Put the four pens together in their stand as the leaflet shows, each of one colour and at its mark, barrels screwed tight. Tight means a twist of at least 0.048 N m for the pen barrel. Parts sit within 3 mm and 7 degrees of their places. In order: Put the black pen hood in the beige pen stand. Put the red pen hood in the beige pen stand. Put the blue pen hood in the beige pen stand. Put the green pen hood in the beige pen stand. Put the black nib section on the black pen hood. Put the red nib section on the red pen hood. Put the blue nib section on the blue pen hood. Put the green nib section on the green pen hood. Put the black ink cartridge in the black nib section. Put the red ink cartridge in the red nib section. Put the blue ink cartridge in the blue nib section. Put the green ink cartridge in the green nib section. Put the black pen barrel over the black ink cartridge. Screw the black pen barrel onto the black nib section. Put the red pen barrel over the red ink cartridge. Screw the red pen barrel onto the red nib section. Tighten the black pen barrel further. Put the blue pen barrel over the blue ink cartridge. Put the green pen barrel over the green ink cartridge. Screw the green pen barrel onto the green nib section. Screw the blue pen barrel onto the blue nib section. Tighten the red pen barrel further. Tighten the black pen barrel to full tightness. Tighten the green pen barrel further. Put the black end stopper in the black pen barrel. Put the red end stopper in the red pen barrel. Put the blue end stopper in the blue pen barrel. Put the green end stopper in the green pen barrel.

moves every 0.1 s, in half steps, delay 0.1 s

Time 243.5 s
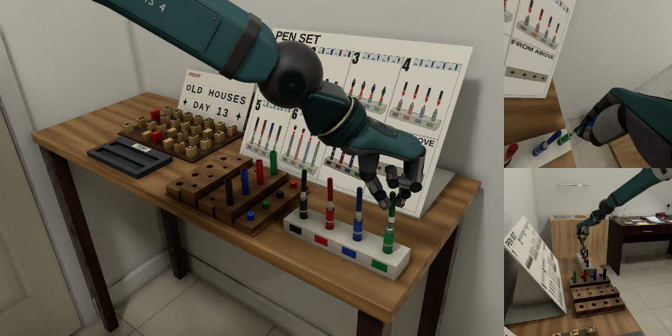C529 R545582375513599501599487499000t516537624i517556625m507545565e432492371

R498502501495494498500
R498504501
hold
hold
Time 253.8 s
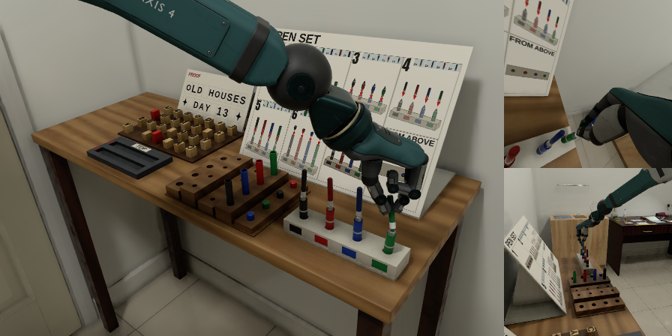C529 R545585375508600503600492496000t516538624i516554625m507545563e434495371

R500502496510512497500
R500502496513514498500
R499502494513516498500
R499502494513516500500
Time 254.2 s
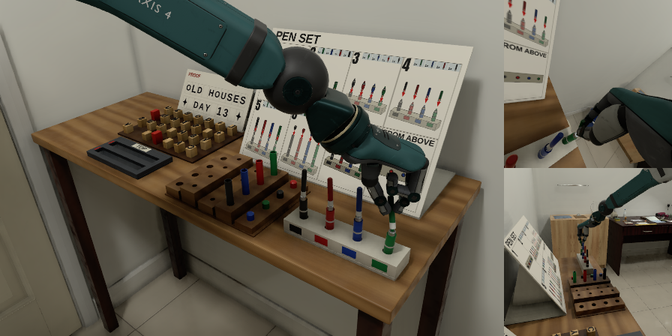C529 R545585374510599510599491486000t515538624i516554625m507545563e433494370

R499502494515518499500
R501502493515518499500
R501502493515518499500
R501502493516518501500
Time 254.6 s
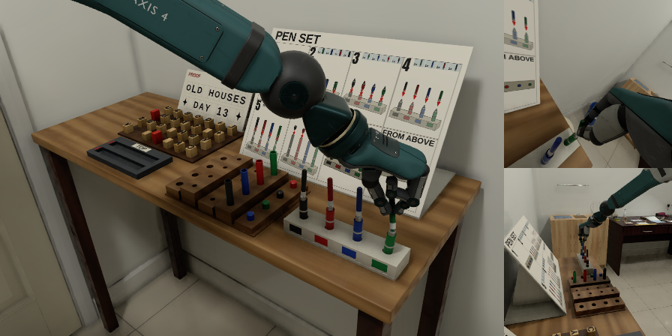C529 R545585374512597519596493472000t515538624i516554625m507545563e433494369

R501502493516518501500
R501502493516518501500
R501502493514518502500
R499502494514518502500
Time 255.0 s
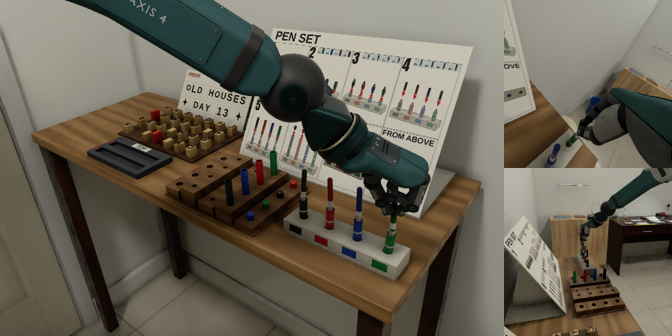C529 R545585373514595528591498460000t515539624i516554625m507545563e433494369

R499502494512516503500
R500502496512514503500
R502502495511514504500
R502502495510512502500t501508498i501493498
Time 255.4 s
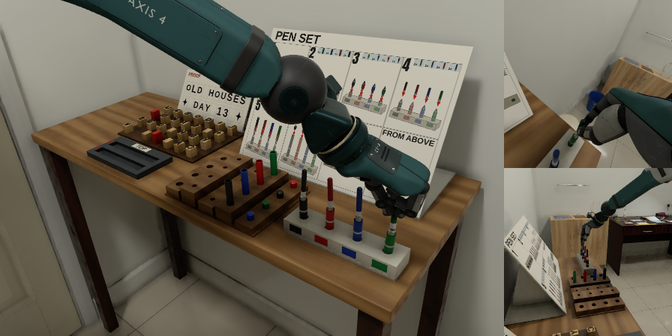C529 R545585372516593534587503451000t515539624i516554625m507545563e433494368

R500502496508510503500t500504499i500497499
R499502498505508502500m500500501
R499502498503504501500i501496499
hold
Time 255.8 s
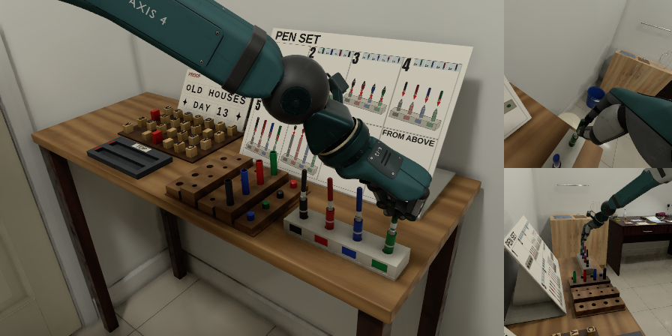C529 R546585372517591538584507446000t515539624i516554625m507545564e433494368

Rt501504499i501496499m500500501
Rt501506498i501495498
Rt500503501i500498501m499499510
Rt499499500i499501500
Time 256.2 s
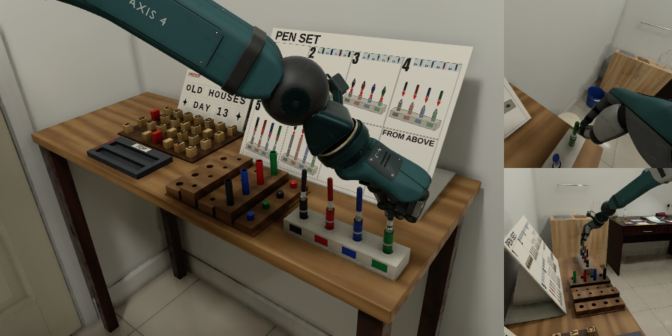C529 R545585371517591538584507445000t515541624i517553625m507544567e433494368

Rt500504499i500496499m500499506
Rt501511497i502489496m500500497
Rt501509498i501494498m500500497
Rt500506499i500499500m500500497
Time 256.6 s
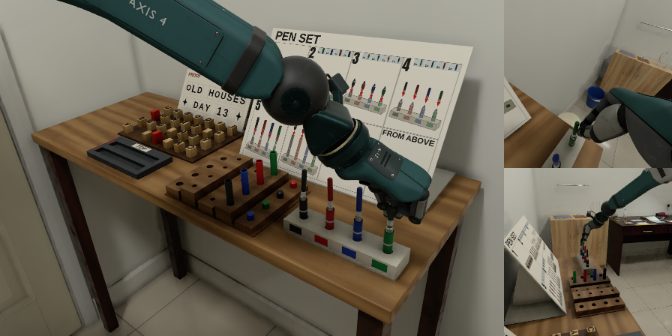C529 R546585371517591538584507445000t515539625i517549625m506543571e433494368

Rt500504499i499502500m500500501
Ri500501500m500500502
Rt501511497i501493498m500500501
Rt501504499i500499500m500500501
Rt501506499i500498500m500500501
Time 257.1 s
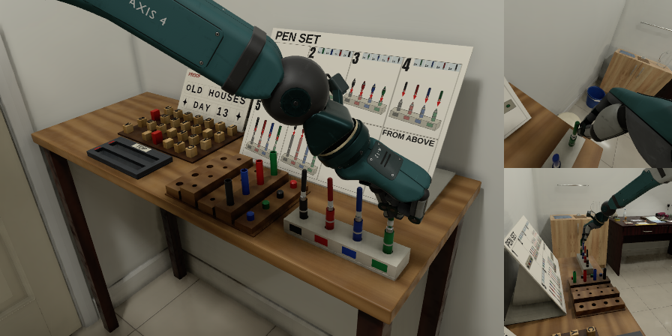C529 R546585371517591538584507445000t514540625i517550625m506543571e433494368

Rt502513496i502489496m500500499
Rm500500497
Rt501506498i501496499
Rt501503499i500501500m500501500
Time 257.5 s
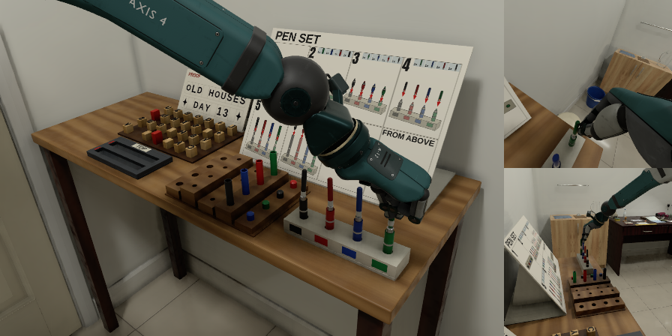C529 R546585371517591538584507445000t514541625i517550625m506543570e433494368

Rt501503499m500500503
Rt501508498i500495499
Rt501504499i499500500
Rt502510497i501494498m500500501
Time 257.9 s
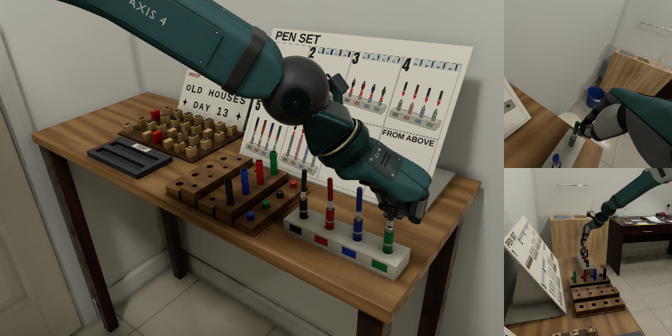C529 R546585371517591538584507445000t514540625i517551625m506543572e433494368

Rt502513496i502488496m500500497
Rt502513496
Rt502511496i502489496m500500497
Rt502508497i501493498m500500497
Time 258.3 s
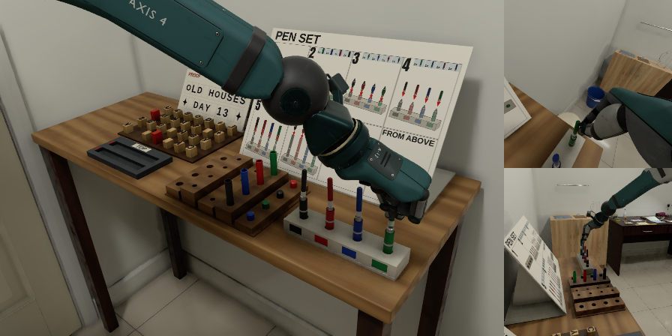C529 R546585371517591538584507445000t514542625i517551625m506544570e433494368

Rt502509497i501492497
Rt502512496i502489496
Rt502513496i502488496m500501498
Rt502514495i502488495m500501498
Rt502511496i501489496
Ri502491497
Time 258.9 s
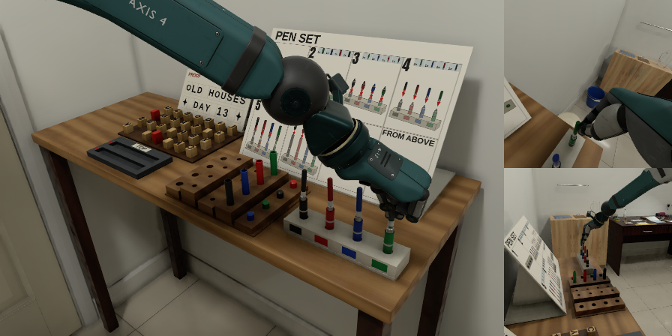C529 R546585371517591538584507445000t514542625i517551626m506544566e433494368

Rt503513496i502488496
Rt502511496i502489496
hold
Rt503511496
Rt503512496i502488496
Rt503513496m500500499
Rt502512496
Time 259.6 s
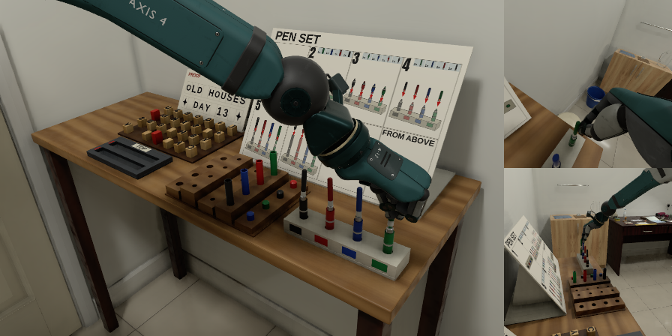C529 R546585371517591538584507445000t514542625i517551626m506545565e433494368

Rt502502500i499500500m500500501
Rm500499505
Rt502504499i500499500m500499507
Rt502511496i502491497m500500503
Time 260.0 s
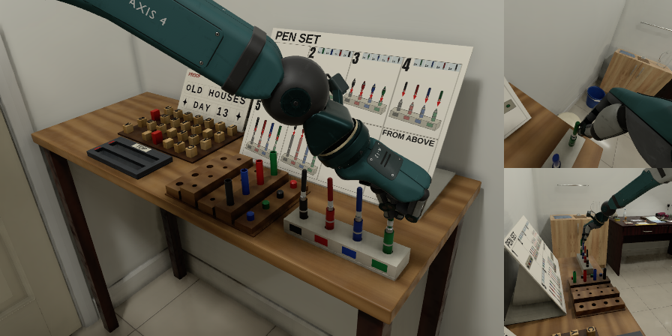C529 R546585371517591538584507445000t514540625i517552626m506544566e433494368

Rt502511496m500500499
Rt502512496i502489496m500500497
Ri501488496m500500497
Rt502512496m500500497
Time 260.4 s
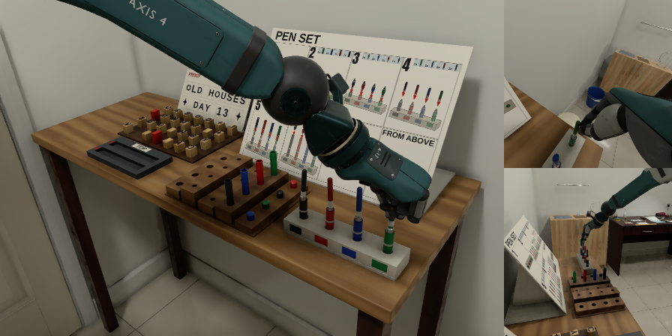C529 R546585371517591538584507445000t514542625i518552626m506544568e433494368

Rt502511496i501489496m500501498
Rt502502500i500499500m500500501
Ri500501500m500500504
Rt502507498i501496499m500499505
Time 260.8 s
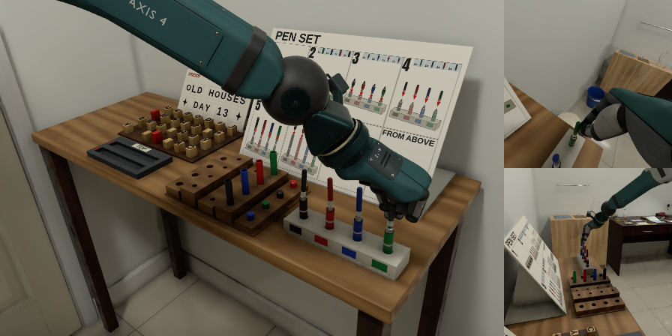C529 R546585371517591538584507445000t513541625i517550625m506544566e433494368

Rt502513496i502489496m500500502
Rt502513495i502487495m500500498
Rt502511496i501489496m500500497
Rt503512496i502488496m500500497
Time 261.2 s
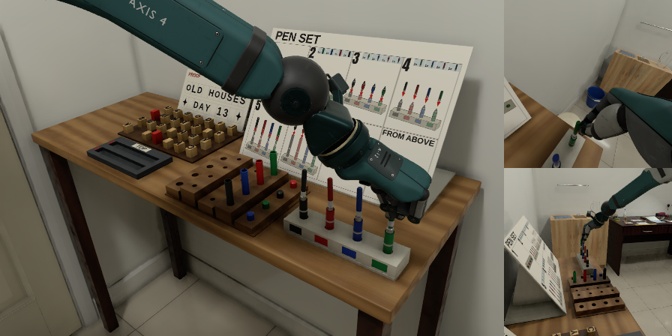C529 R546585371517591538584507445000t513542625i517551626m506544569e433494368

Rt503513495i502487495m500500497
Rt503511496i502488496
Ri502490496m500501499
Ri502489496
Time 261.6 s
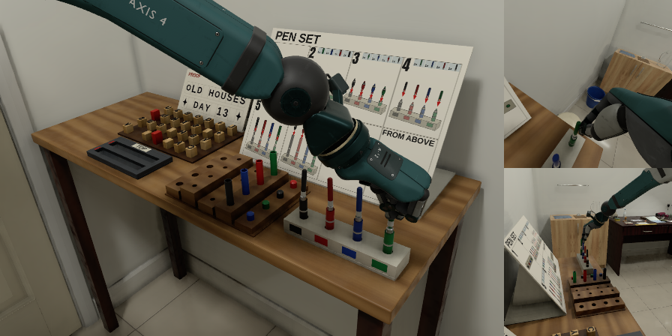C529 R546585371517591538584507445000t513542624i517551626m506544565e433494368

Rt503512496
Rt503514495i502487495m500500499
Rt503513496
Rt503512496i502488496
hold
Rt503511496i502489496
Rt503510497i501490497
Rm500500501
hold
Rt502502499i500501500m500499503
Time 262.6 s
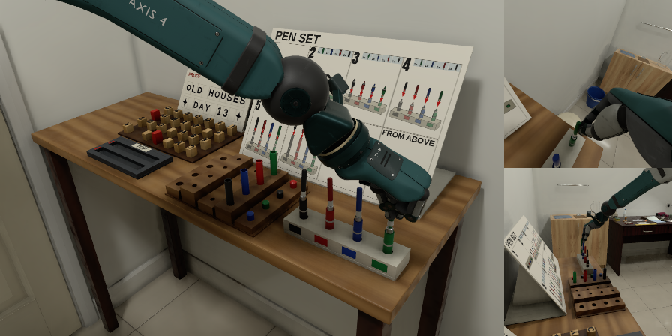C529 R546585371517591538584507445000t513541625i517550625m506544565e433494368

Ri500501500m500499505
Rt502503499m500499506
Rm500500505
Rm500500504
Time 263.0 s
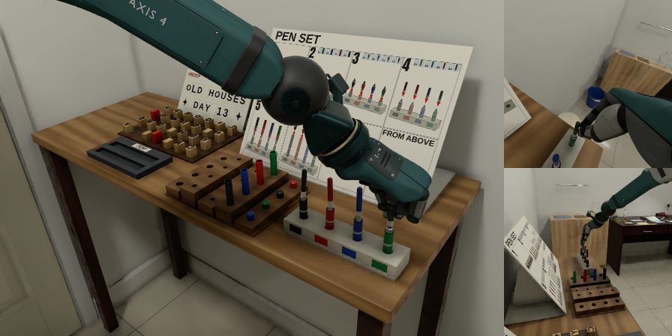C529 R546585371517591538584507445000t513539625i517550625m506543570e433494368

hold
hold
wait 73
Ri500499500
Rt502505499
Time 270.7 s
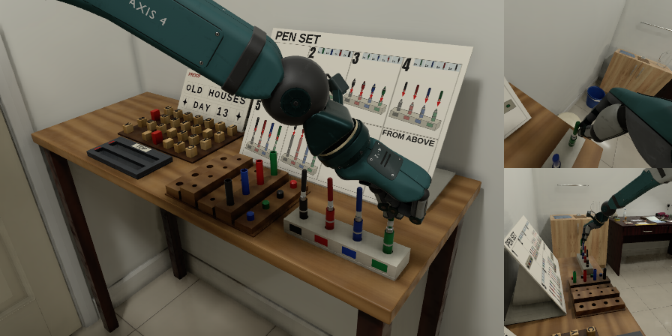C529 R546585371517591538584507445000t513539625i517550625m506543574e433494368

Rt502511497i501493498
Rt503515495i502487495m500500497
Ri502488496
Rt503513496m500500497
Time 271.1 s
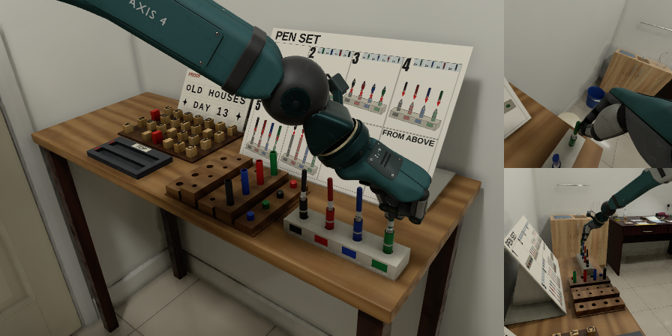C529 R546585371517591538584507445000t513542625i517551625m506543571e433494368

R497502499t503511496i502490496m500500497
R495502498t502502500i499500500
R494502496t502501500i499502501
R492502497t502496500i499508502m500500502
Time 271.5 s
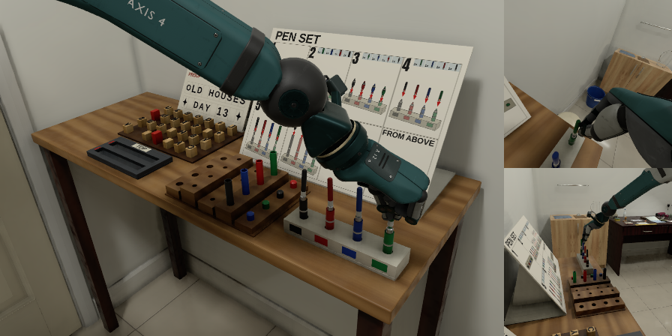C529 R545585371517591538583507445000t513540625i517550625m506543569e433494368

R491502500t502489499i499514501m500500505
R494500501t501487499i498517500m500500505
hold
R500500500498498501500t500495500i499505499
